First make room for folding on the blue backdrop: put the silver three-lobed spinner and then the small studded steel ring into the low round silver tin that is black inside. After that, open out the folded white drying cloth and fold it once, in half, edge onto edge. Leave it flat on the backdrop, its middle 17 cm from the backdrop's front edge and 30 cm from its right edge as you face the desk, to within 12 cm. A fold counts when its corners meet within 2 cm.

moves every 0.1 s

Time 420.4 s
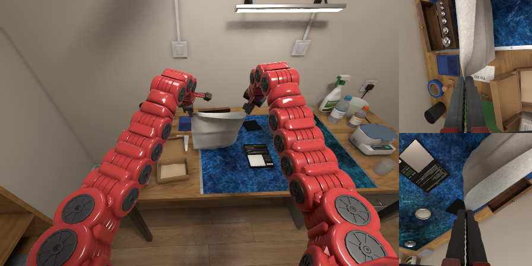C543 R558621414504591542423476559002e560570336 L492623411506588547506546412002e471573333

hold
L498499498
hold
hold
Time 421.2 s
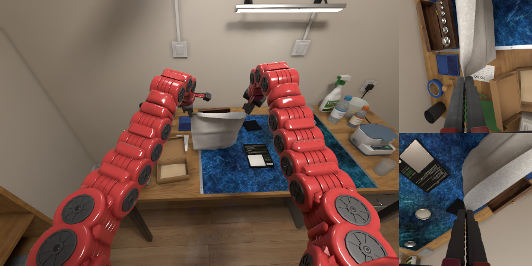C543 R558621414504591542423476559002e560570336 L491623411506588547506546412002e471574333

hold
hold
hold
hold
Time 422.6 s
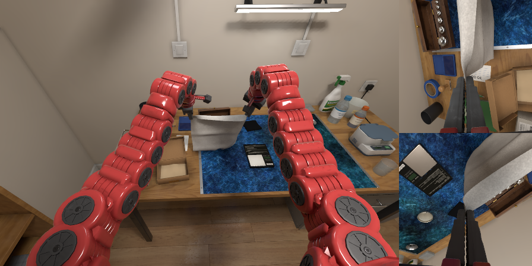C543 R558625410504592538423478560002e560573335 L492627408505590543506543410002e471576332

R502547455487500502500e508528487 L502546456486500503500e503525492
R502548452487500501500 L502545454487500503500e498517489
R502547451488500501500 L502546453487500503500e497514487
R501547450489500501500 L501545452488500502500e495518487
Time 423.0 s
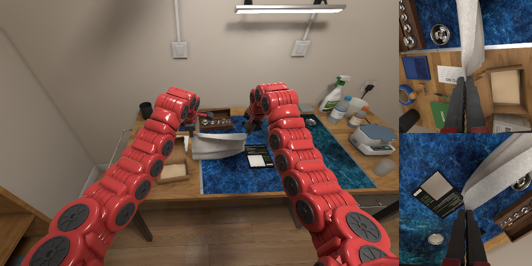C543 R558641396503597526424486563002e562584329 L492643394502595530505530405002e471585328

R501545452490500501500 L500542454489500501500e499526485
R501537460492500501500e495530481 L500535461491500501500e502525485
R500525470e479534485 L500527469
R500519476e466538489 L500520476e504518487
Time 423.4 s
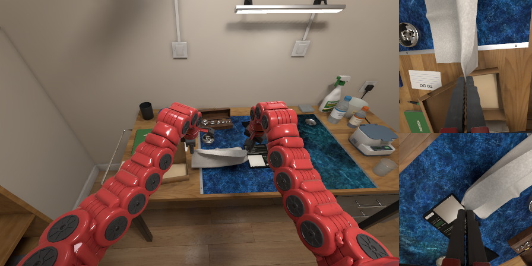C543 R559654383502599517423490564002e561594322 L493655381501598520505520402002e471592322

R500518478e461536490 L501516481499501500500e511524484
R500521476e461532490 L502516480499501499500e527535479
R500523474500500499500e459530487 L502518477e541542472
R501525471501500499500e457529485 L500524471e548543466
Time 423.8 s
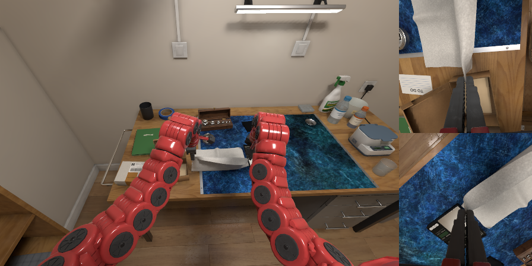C543 R559660376501599517424490564002e548605318 L494660375502598520504520402002e478601315

R502528467e456532483 L499529467500499500500e547540463
R501532461502501498500e457537480 L499534461e548539460
R501536458503501498500e470526485 L499537459501499501500e543541459
R502535463 L499536463
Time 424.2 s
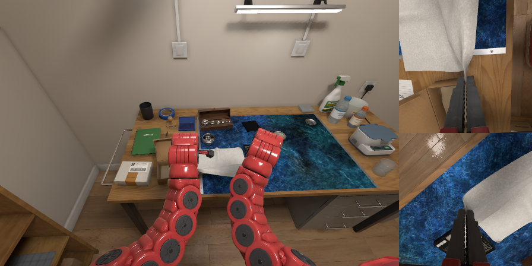C543 R560670365501598519424488564002e535615311 L494670365504598520505520402002e493614303

R502531471502500497500 L499531472
R501528480 L500527482
R500526488 L500525489
R500518494 L500517495
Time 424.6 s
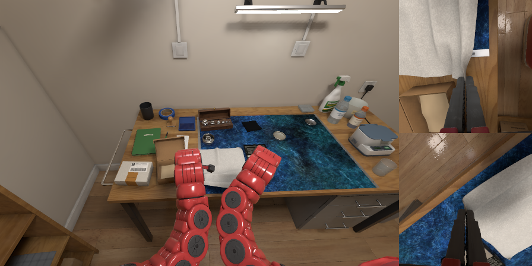C543 R560680358502598521424488563002e529620304 L494680357502598520505520402002e498622295

Re503520500
hold
hold
hold
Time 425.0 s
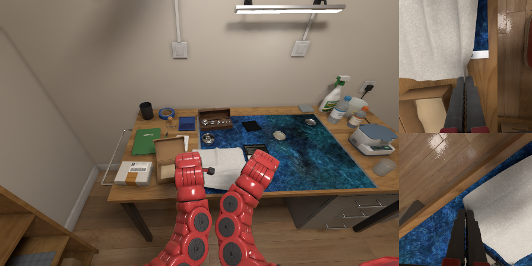C543 R560683357503598521424489563002e529625304 L494683357502598521505520402002e498624294

hold
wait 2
R500499499
Le498504502
hold
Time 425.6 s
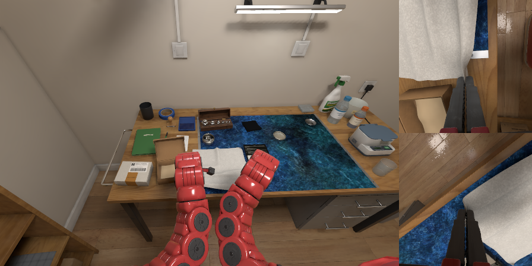C543 R560683357503598521424489563002e529625304 L494683357502598520505520402002e498624294

Le497509502
hold
R500499497 L500499497e497512502
R500500491499500500500 L500500491499500500500
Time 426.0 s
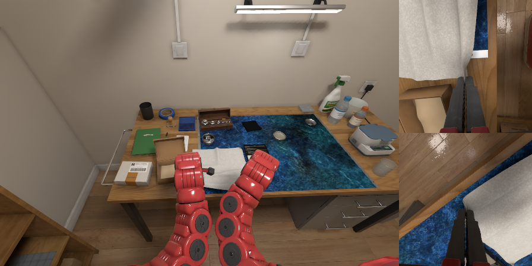C543 R560683357503598521424489563002e529625304 L494683356503598520505520402002e498627295

R501501485498500501500 L500501485498500500500
R501502480497500501500 L500502480497500501500e501511492
R501502480497500500500 L500503480497500501500e500512493
R500502485 L500501486
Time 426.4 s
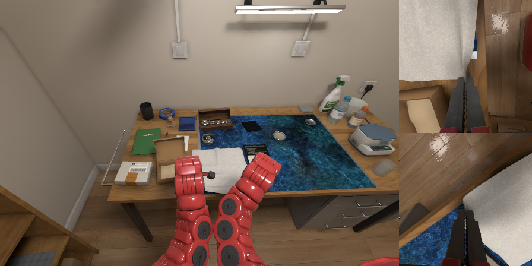C543 R561684352502598519424490564002e528626302 L494684351502598519505519402002e498631292

hold
hold
hold
hold
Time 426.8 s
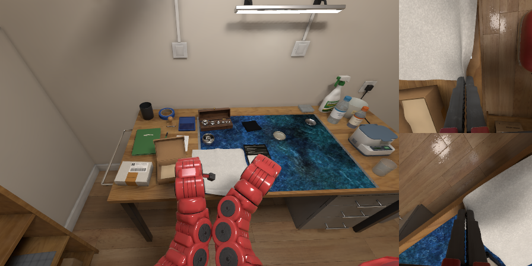C543 R561685350503598518424491564002e527626301 L494684350502598517505517402002e498631291

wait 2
R499489512499500500500 L499489510499500500500
R498479525 L499479522e495476526
R498470537498500501500e512488518 L499470533498500500500e490463537
R498467540498500501500e527475531 L499466537498500500500e483457540
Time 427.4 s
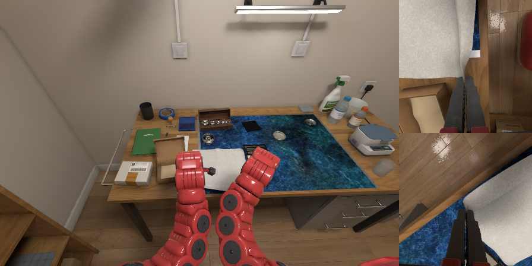C543 R560680356503599516424491564002e530623306 L494680355501599516505516401002e497626298

R499465539497500501500 L499465537497501499500e473459542
R499463539496500501500 L498463536497501499500e465460546
R499461537496500501500e547461529 L498463534496501499500e457458548
R499461535497500501500e555458528 L497462532496500499500e454453548
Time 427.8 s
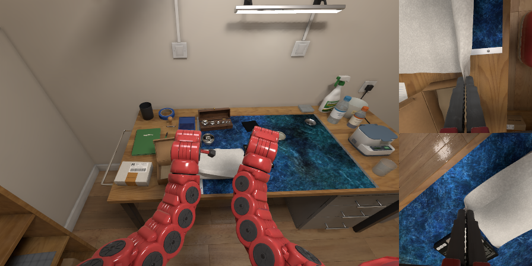C543 R559669369503599512424494564002e540613316 L494669367501599512504512401002e488613311

R500458530497500501500e557454525 L496460528496500500500e456447545
R500456524e551451524 L496457522e461445539
R500453517498500502500e543450522 L497454516498499499500e468444531
R499450513e534449519 L498452511e474444524
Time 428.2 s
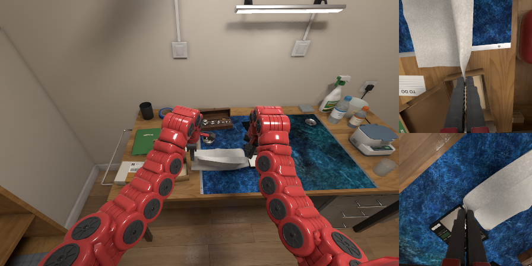C543 R559656378503600508424497564002e557598324 L493656376500600509504509400002e476596324

R499449507e527451513 L498452505e480446517
R499450503e521453507 L499453501e484448511
R499454497501500501500e518457500 L499456495e488454505
R500456493502500500500e517460496 L499459492500500499500e488460501
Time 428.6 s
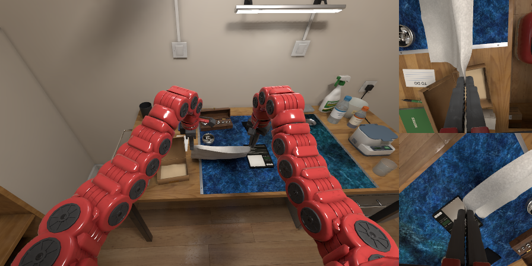C543 R559641380501600508424496565002e564582327 L493642377501600509505509401002e470579327

R500458490e515463492 L499461489501500500500e489462496
R500460487e513464490 L500462487e491467495
R500461486501500500500 L499462488501500500500
R500461486501500500500 L500463487501500500500
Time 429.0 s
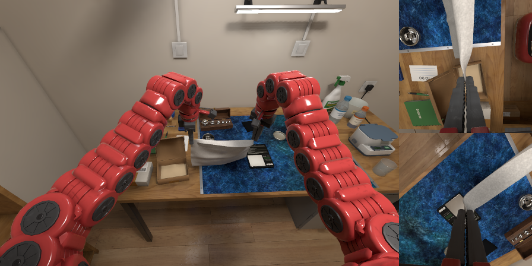C543 R559629377502599510424495564002e569570323 L493631375501599510505510401002e467568325

R500461487502500500500 L500462488
R500463488 L500465489501500500500
R500473491501500500500 L499475491
L500485495
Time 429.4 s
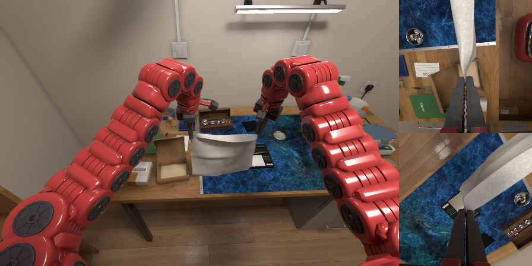C543 R560616373502599512424494564002e572560319 L493618371501599512505512401002e466562323

hold
R499498499
hold
L499499499
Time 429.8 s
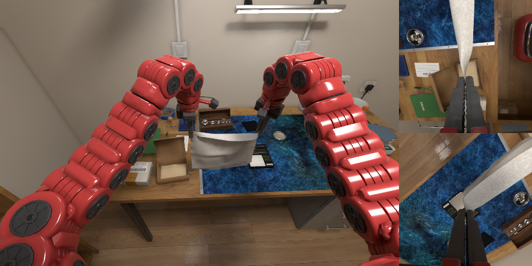C543 R559615373502599512424494564002e572559319 L493617370501599512505512401002e466561323

hold
hold
hold
hold
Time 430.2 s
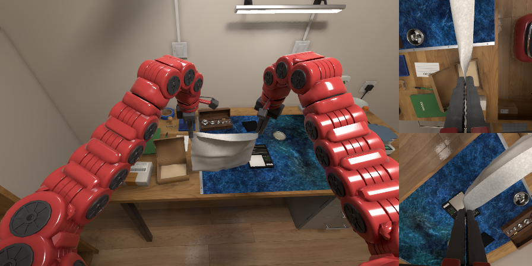C543 R559615373502599512424493564002e572559319 L493617370501599512505512401002e466561323

hold
hold
hold
hold
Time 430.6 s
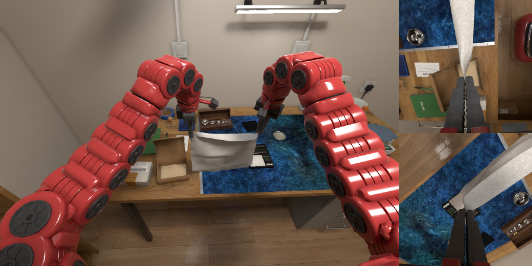C543 R559615373502599512424493564002e572559319 L493617370501599512505512401002e466561323

hold
hold
hold
hold
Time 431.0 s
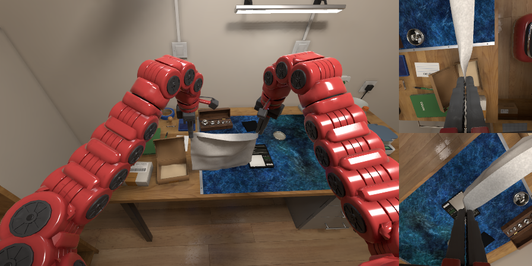C543 R559615373502599512424493564002e572559319 L493617370501599512505512401002e466561323

hold
hold
hold
hold
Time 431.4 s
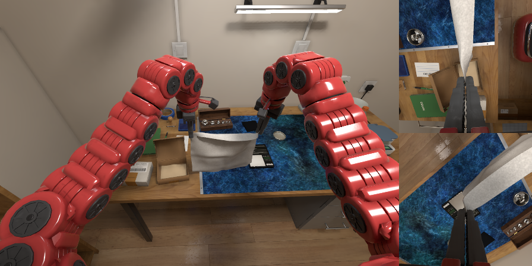C543 R559615373502599512424493564002e572559319 L493617370501599512505512401002e466561323

hold
hold
hold
hold
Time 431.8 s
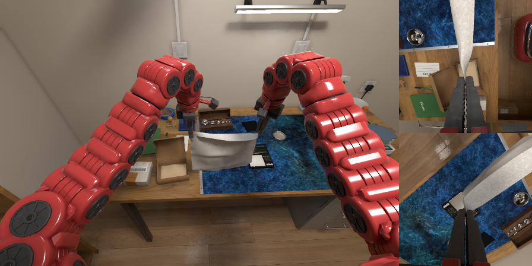C543 R559615373502599512424493564002e572559319 L493617370501599512505512401002e466561323

hold
hold
hold
hold
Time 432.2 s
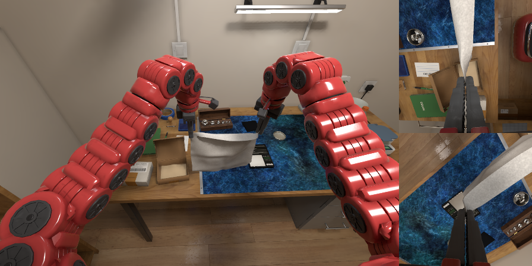C543 R559615373502599512424493564002e572559319 L493617370501599512505512401002e466561323

hold
hold
hold
R497510505501500500500 L497510504501500500500
R495521511502500500500 L495521511502500500500
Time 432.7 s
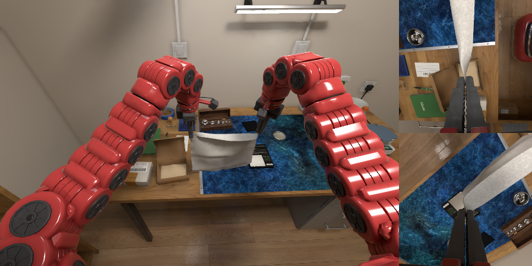C543 R559616374501599512424493564002e572559319 L493619371501599512505512401002e466561323

R494527521504500499500 L494527522503500500500
R495527527505500499500e492506506 L494527529505500501500e505515510
R496526532507500499500 L495525534507500501500
R497526534508500499500 L497526534508500502500
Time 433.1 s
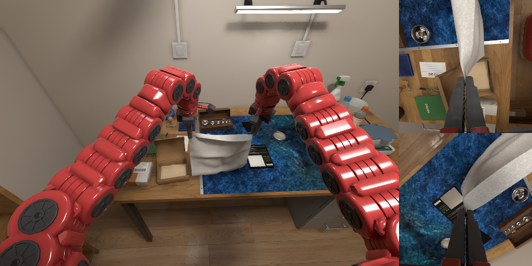C543 R558626382502599517424491564002e569562322 L492628380500599516505516401002e467566326

R497529533508500499500 L497530534509500502500
R498531534509500498500 L497532534510500502500
R498532534510500498500 L498534534511500502500
R498533534510500498500 L498534534511500502500
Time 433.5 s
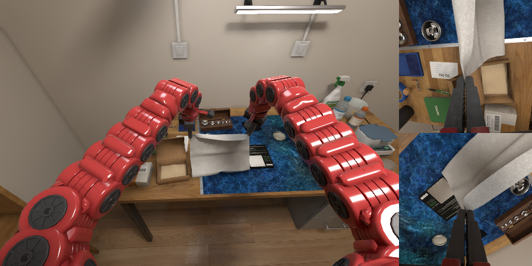C543 R557637394503597525424486563002e565565327 L491639392498597526505526403002e470569329

R498533534510500498500 L498535534511500502500
R498534533510500499500 L499534534511501502500
R498533533510500498500 L498535534511500502500e511540511
R498533533510500498500 L499534535511500502500
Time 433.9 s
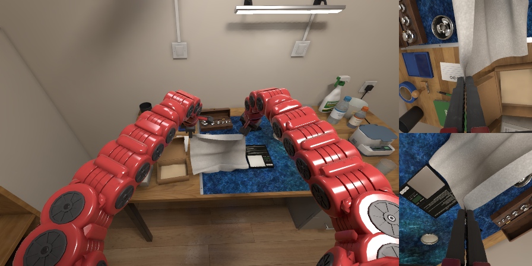C543 R557648405504594534423481562002e561570332 L490650403496593535504535407002e474575333

R498533534511500498500 L498535534510500502500
R497532531510500498500 L498533532510500502500
R499524521 L498524522508500502500
R499512511e500541500 L498514511
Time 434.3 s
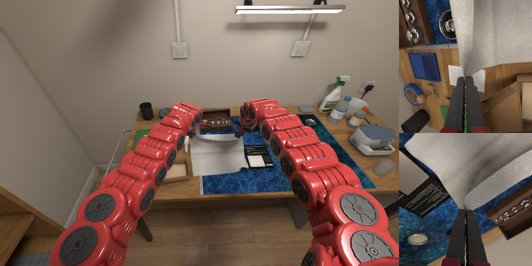C543 R556658415505591542423477560002e558579337 L490660413494590544504544410002e478587336

Re503532496
R500498499e504528495 Le503504501
R500498499502500500500e504528495 Le501502501
R500499499
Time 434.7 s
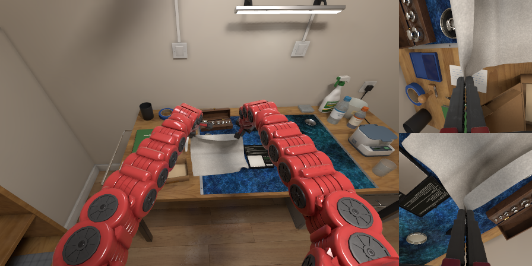C543 R556658415506590543423477559002e558585337 L490661414494589545503545411002e479589336

hold
hold
hold
hold
L499498497
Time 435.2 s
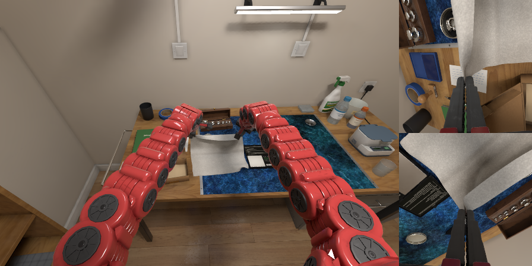C543 R556658415506590544423476559002e559587336 L490661414494589545503545411002e479589336

hold
L499498497
hold
L500498497
hold
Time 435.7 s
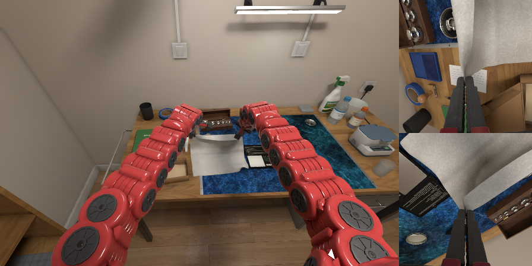C543 R556659415506590544423476559002e559587336 L490661414494589545503545411002e479589336

hold
hold
R501501486498499500500 L501499484498499499500
R502503474496497500500 L502500471496498498500
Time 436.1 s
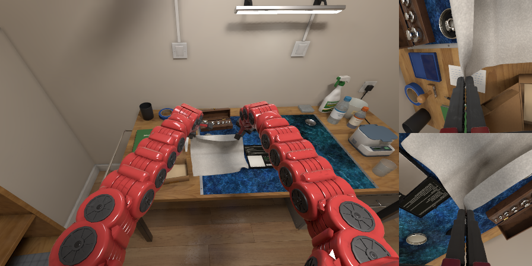C543 R556659415506590544423476559002e559587335 L490661413494589545503545411002e479589335

R503507463494496501500 L503503458494497498500
R503510460493496501500 L503505454493497497500
R503514462493496501500 L504510453492497497500e488499483
R502518465493496501500 L504514455491497496500
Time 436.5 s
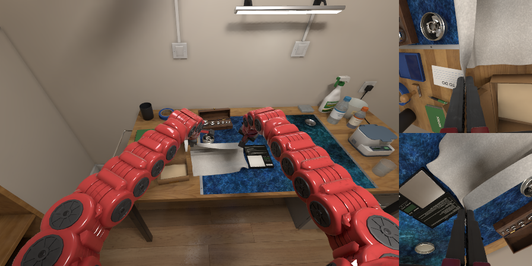C543 R558663402504593537420480557002e564587329 L492663398495592538508539408002e474588329

R502521468494496501500 L504518458492497496500
R502522471494497501500 L504520462492497497500
R502523475495497501500 L504523468494498497500
R501524479495498501500 L504524473494498498500
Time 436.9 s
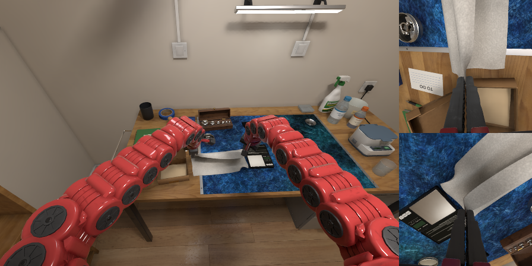C543 R559670393502595531419483556002e567589325 L493670387496595531512531406002e471589325

R502525483495498501500 L503526477495498498500
R501525484495498500500 L504525480496498498500
R501518488 L502519485497498499500
R501510492
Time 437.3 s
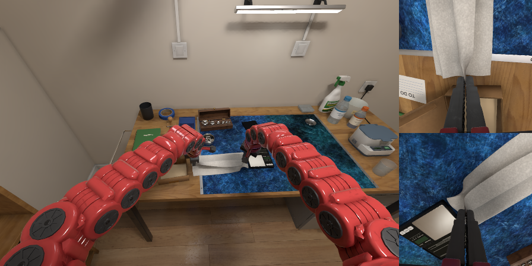C543 R559678389501596526418486555002e567593324 L494678381498596526514526405002e471593323

hold
hold
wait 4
L499499500
hold
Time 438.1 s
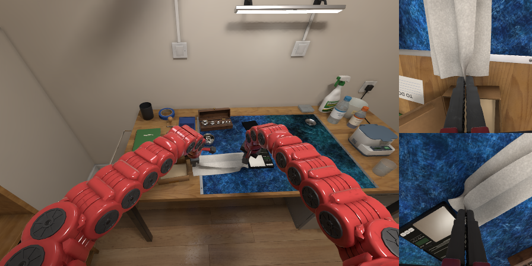C543 R559678388501596526418486555002e568593324 L494678381497597526515526405002e471593323

hold
hold
hold
R499485508501500500500 L498488510502500500500
R498472517503501500500 L497477520503501500500
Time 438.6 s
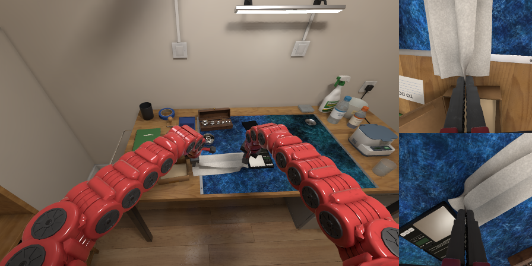C543 R559678389501596526418486555002e568593325 L494678381497596526514526405002e471593323

R497461525504501500500 L496469530505501501500
R497459528505501499500 L497467532506501502500
R496460531506501499500 L496468535507501503500
R497463534508502499500 L497469536508501504500
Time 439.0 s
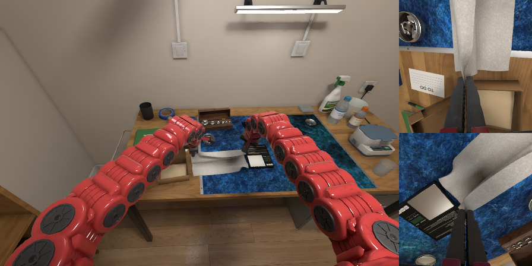C543 R559665398502595531418483555002e566588328 L493668392496595532513532406002e473590327

R495469538509502499500 L496474537508501504500
R495476541511502498500 L496479537509501504500
R495487541512501498500 L497488537509500504500
R496499540513501498500 L498497536510500503500
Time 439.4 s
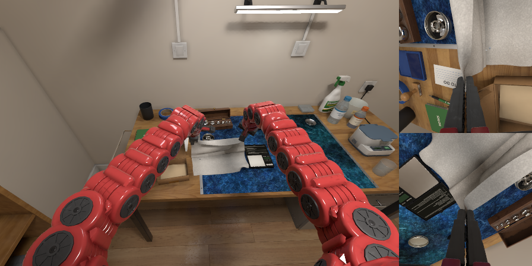C543 R557657411503591541419479555002e562586333 L492661404493592539510540409002e477587332

R497509536512500498500 L499506534510500503500
R497514533512500498500 L498511530509500503500
R498512522 L498510521507500502500
hold
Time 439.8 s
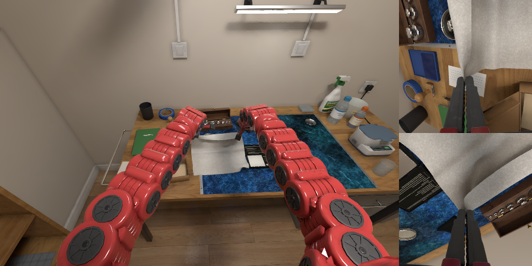C543 R556661422505586551419473552002e558591337 L492663415491588547509548413002e483592335

hold
R500498499
L499499496
R500499499501500500500
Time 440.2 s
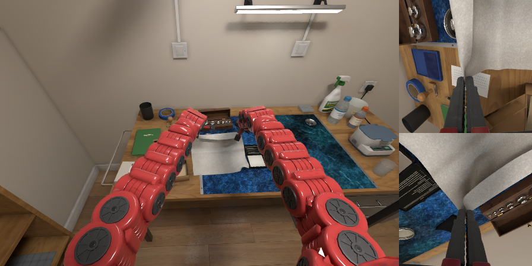C543 R556662423505585552419473552002e557592338 L491664416490587549509550414002e484593335

hold
hold
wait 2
R500498498
R499497497
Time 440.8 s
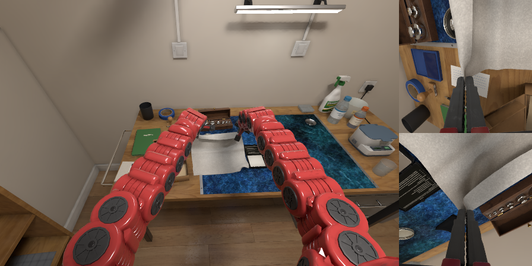C543 R556662423505585553419473551002e558592338 L491664416490587549509550414002e483593335

hold
hold
hold
hold
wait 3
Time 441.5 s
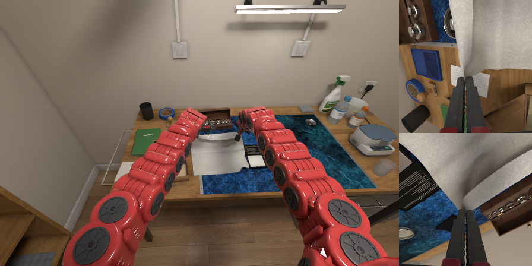C543 R556662423505585553419473551002e558591337 L491664416490587549509550414002e483593335

Le501505500
Le502511500
Le503514498
Le504512498
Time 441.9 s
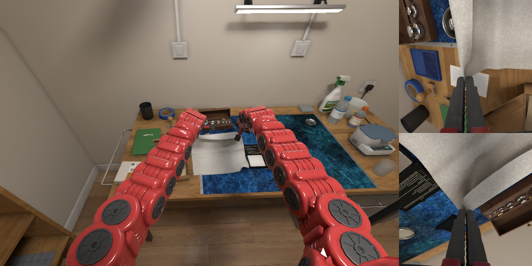C543 R556661423505585553419473551002e558591337 L491664416490587548509549413002e483596334

Le505507500
R499498499e498508502
Re497514500
Re496518499
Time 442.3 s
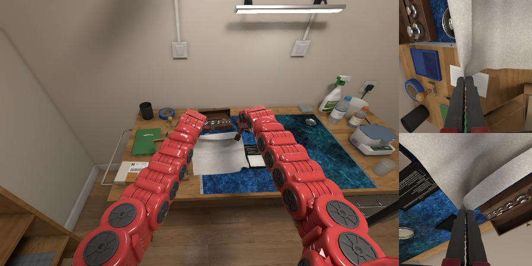C543 R556661423505585553419473551002e558593337 L491664415490587549509550414002e485599333

Re495518498
Re494518499
R501498491500500500500 L500497492500500500500
R500499477498500500500 L501496480498501500500e497517489
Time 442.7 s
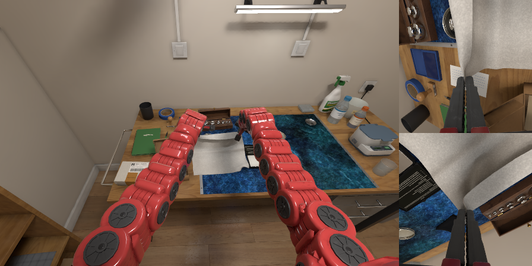C543 R556661422505585552419473551002e556599336 L491663415490587549509550414002e485600333

R501500468498500500500 L502498469497501499500
R502506462 L502503462
R502513464499499501500 L502509463499500498500
R502520467501499501500 L502517466501500499500
